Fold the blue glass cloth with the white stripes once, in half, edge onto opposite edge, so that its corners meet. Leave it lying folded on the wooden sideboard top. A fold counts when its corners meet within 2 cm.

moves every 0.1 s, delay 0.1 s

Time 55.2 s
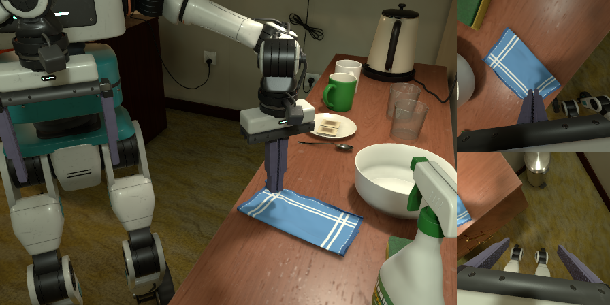C531 R438591386500600500407500462128e364538378 L523621415503600502408504462003e528569487

L494502504500484500500
L494502505501484499500
L494502504500483499500
L494502504500484500500
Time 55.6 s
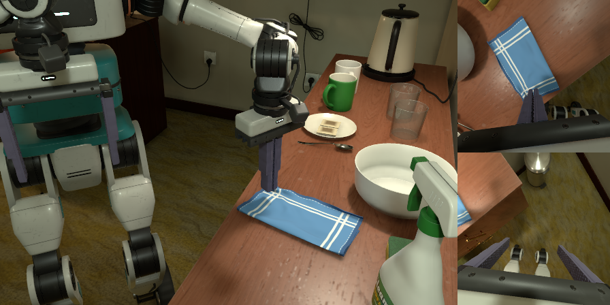C531 R438591386500600500407500462128e364538378 L521621417504600503420505440003e528569488

L495502504500486500500e501498502
L495502503500488500500e503493503
L497503503500490500500
L499508502500494500500
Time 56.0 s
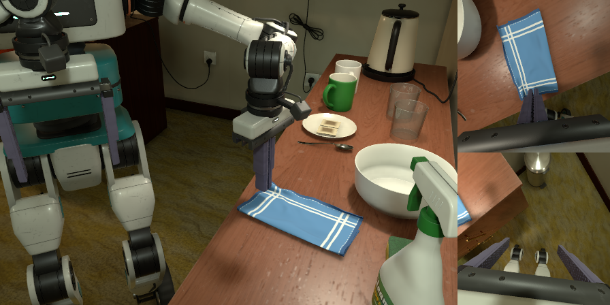C531 R438591386500600500407500462128e364538378 L518622418503600504435505424003e528568489

L500513501
L500513500
L500510500
L500507500
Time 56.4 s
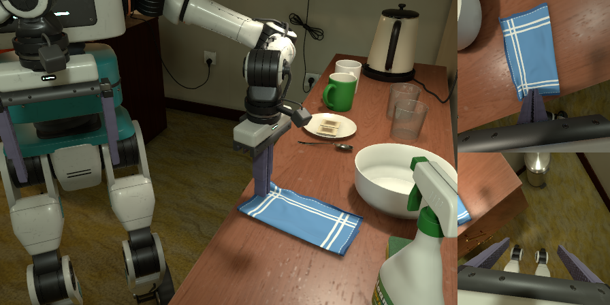C531 R438591386500600500407500462128e364538378 L518627419503600504440505420003e528569490

L500505500
hold
hold
L504501504500500500540
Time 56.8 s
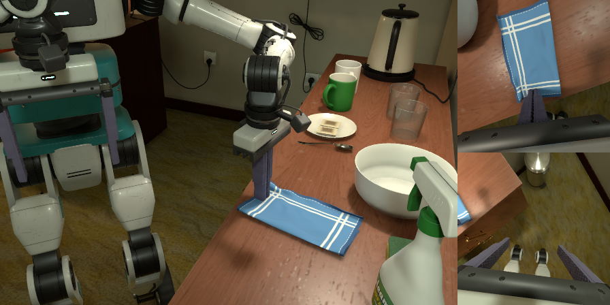C531 R437591386500600500407500462128e364538378 L518629419503600504439505421003e528570490

L507501509501500500540
L507501510501500500540
L506501508500500500540
L504501505500500500540
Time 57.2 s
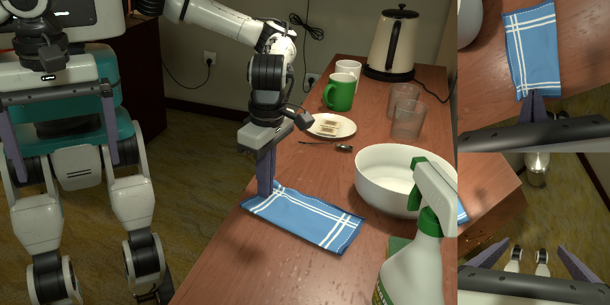C531 R438591386500600500407500462128e364538378 L520629422503600504439505421003e528569493

L501501502500500500523
hold
hold
hold
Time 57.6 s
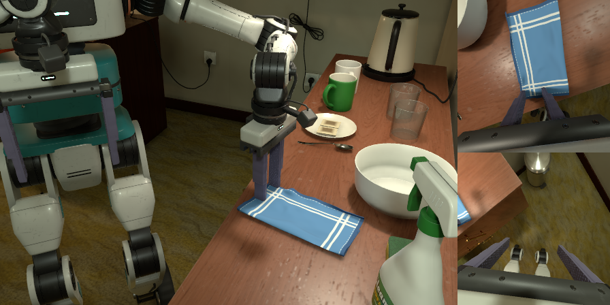C531 R437591386500600500407500462128e364538378 L521628423503600504440505420043e529568495

hold
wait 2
L499502500497501503500
L499502500493501506500
L499501500491500507500
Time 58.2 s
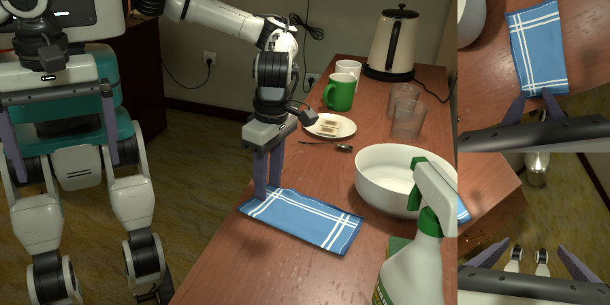C531 R438591386500600500407500462128e364538378 L521629423500600500439500421044e529568496

L499499499491499506500
L497500497495498504500
L494501494498498502500
L492502492499497501500
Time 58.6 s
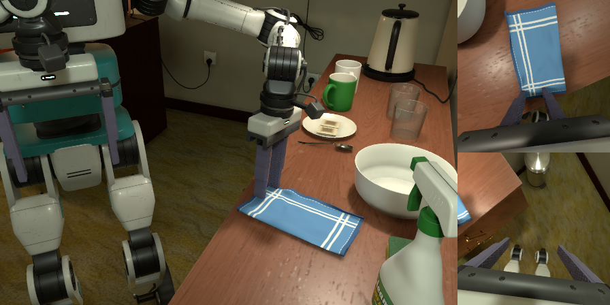C531 R438591386500600500407500462128e364538378 L520628422493599490441488420044e530565503

L492502493500496500500
L494502496500497500500
hold
hold
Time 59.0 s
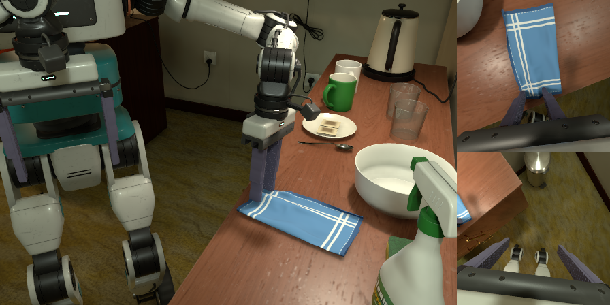C531 R437591386500600500407500462128e364538378 L518628420494599490445488418044e529566501

hold
L499501499495500505500
L498499499489500509500
L497498497486499510500
L495498493486498509500
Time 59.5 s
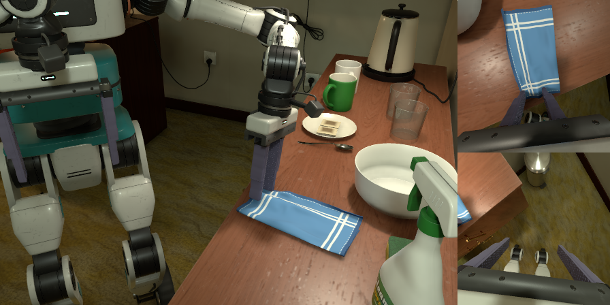C531 R437591386500600500407500462128e364538378 L518627420488598482446479419044e530564507

L494499491489498508500
L494500492491499506500
L495501494
L496502496498500502500
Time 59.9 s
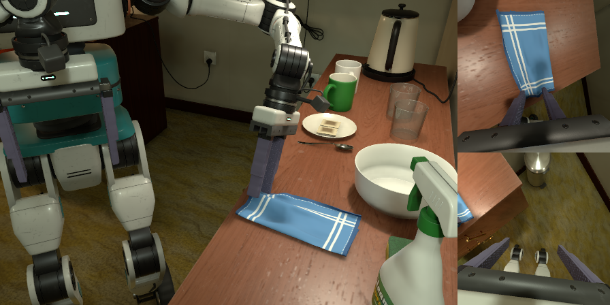C531 R437591386500600500407500462128e364538378 L516626417479592466451460423044e530558515

L497499497
L498495499
L499490499502500499500
L500487500504500497500
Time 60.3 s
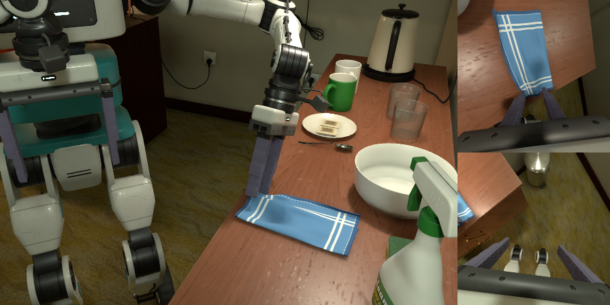C531 R438591386500600500407500462128e364538378 L515625416477591464452458423044e530558515

L500491499503500498500
L501497500
hold
hold
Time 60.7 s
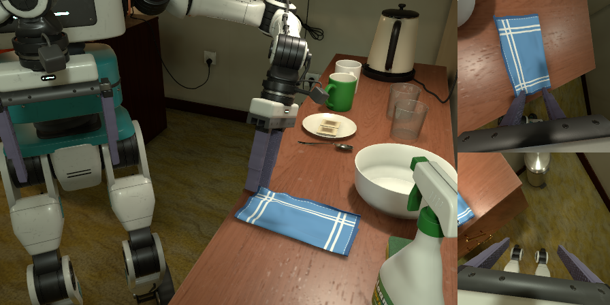C531 R438591386500600500407500462128e364538378 L515621416480593468450462422044e530559513

L515499500503499498476
L532499500506497496500
L539502496508496496500
L540504492508496495500
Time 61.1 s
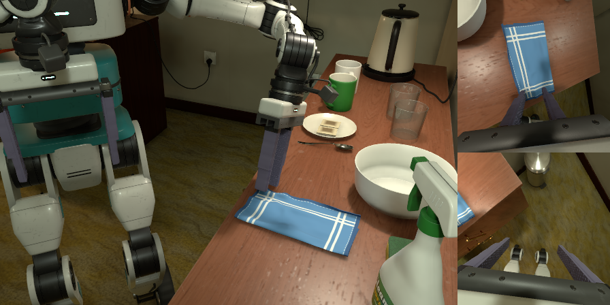C531 R438591386500600500407500462128e364538378 L522621416483594472451467419044e530560510

L535505490507497495500
L528505491505497496500
L516503495
L505501498
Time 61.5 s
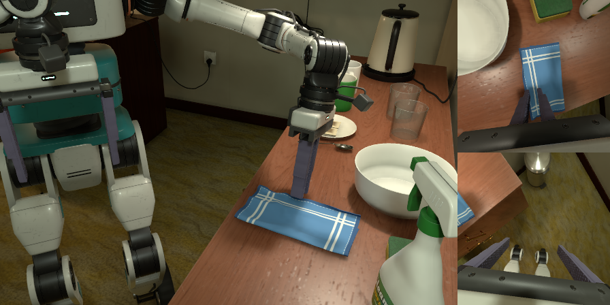C531 R438591386500600500407500462128e364538378 L538623412489598482454479414020e530565498

hold
hold
L499505498
L498509496
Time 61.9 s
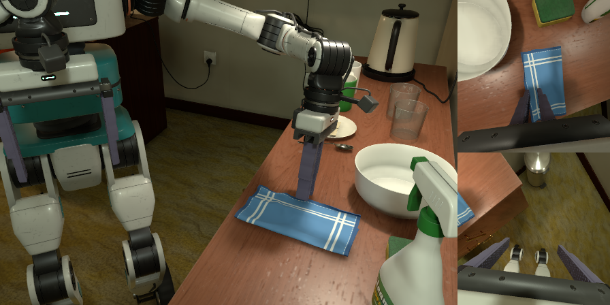C531 R438591386500600500407500462128e364538378 L538623412490598481454479414020e530566497

L498511497
L500511499
L500508500
L500504499
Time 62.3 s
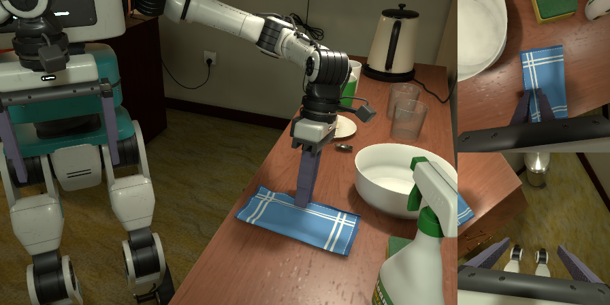C531 R438591386500600500407500462128e364538378 L538628411490598482454479414020e529568497

L498503497
L496502494
L495502492
L495502491
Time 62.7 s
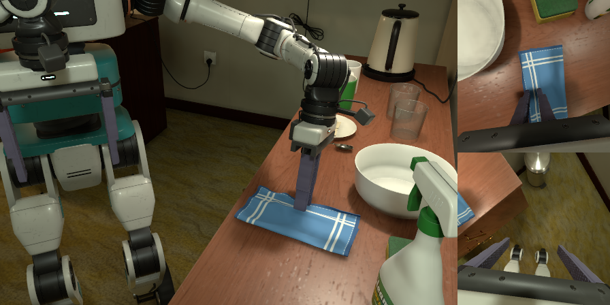C531 R437591386500600500407500462128e364538378 L537628410491598481454479414020e529568496

L496502492
L496502493
L497502495
hold
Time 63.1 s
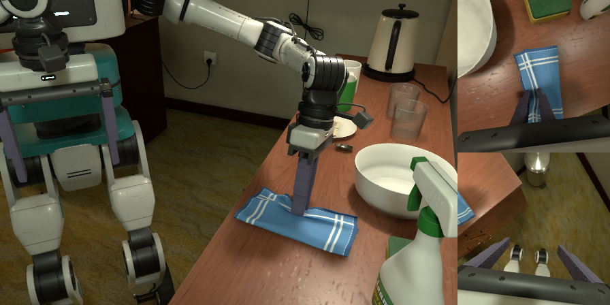C531 R437591386500600500407500462128e364538378 L536628406491598481454479414020e528569492

hold
hold
L502502504
L504502509
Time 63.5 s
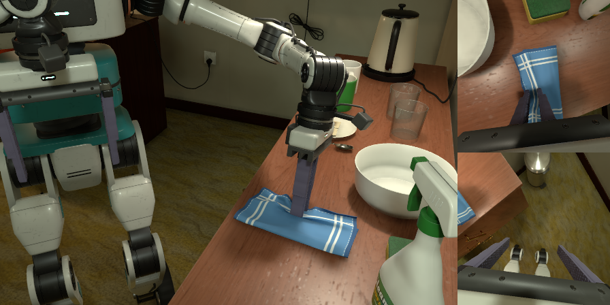C531 R437591386500600500407500462128e364538378 L535628406491598481454479414020e528569492

L505502511
L505502511
L504502508
L503502506
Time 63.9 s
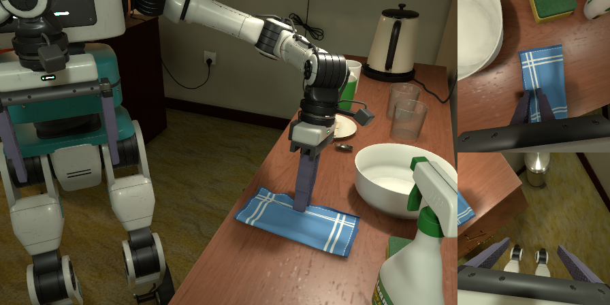C531 R437591386500600500407500462128e364538378 L537628410491598481454479414020e529568496

L502498504e502495502
L500493501501500500500e502494498
L497490493504500498500
L492491486508500496500
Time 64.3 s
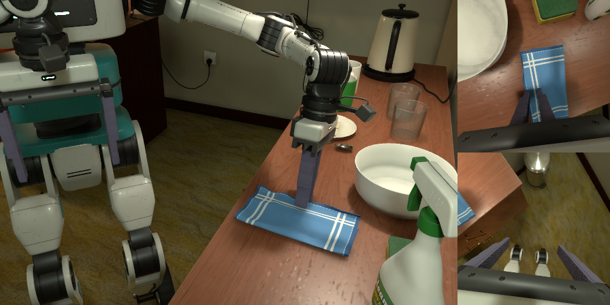C531 R438591386500600500407500462128e364538378 L538626411491598483454480413020e529566497

L489498480512500494500
L489504479513500493500
L492503486508500495500
hold
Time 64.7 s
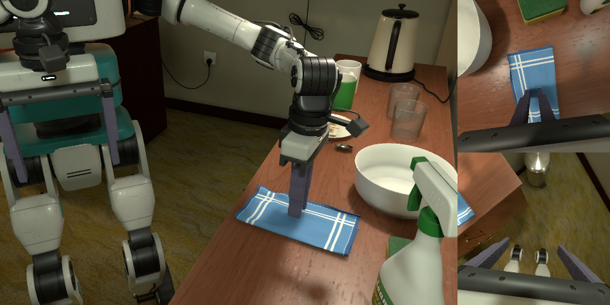C531 R438591386500600500407500462128e364538378 L533626402499600499453499412020e526568479

L500500500
hold
L500501500500500500510
L500505500
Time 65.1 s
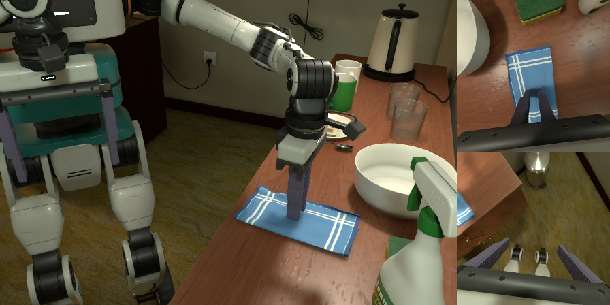C531 R437591386500600500407500462128e364538378 L533626402500600500453500412020e525568476

L500509500
L500509500
L500506499
L499503497
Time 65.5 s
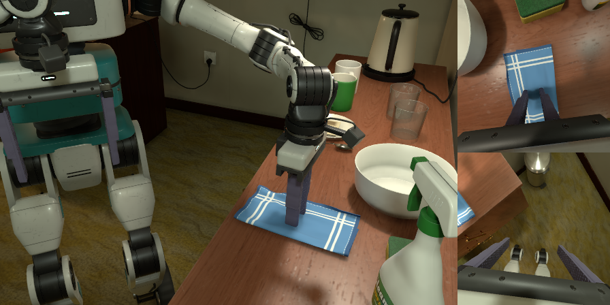C531 R438591386500600500407500462128e364538378 L533629402500600500453500412030e525569476

L498502494500499500500
L497502489500498500500
L495502486500497500500
L494502483500496500500
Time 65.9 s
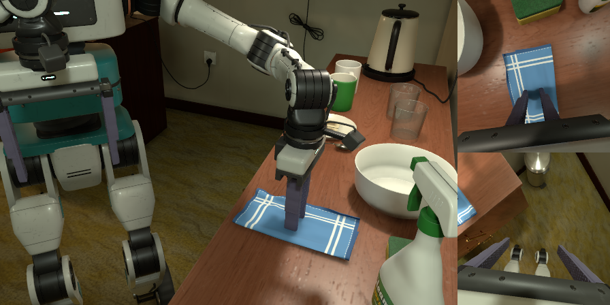C531 R438591386500600500407500462128e364538378 L532629399500600500455500411030e524570473

L492502480500496500500
L492502479500496500500
L493502480500496500500
L493502481499496500500
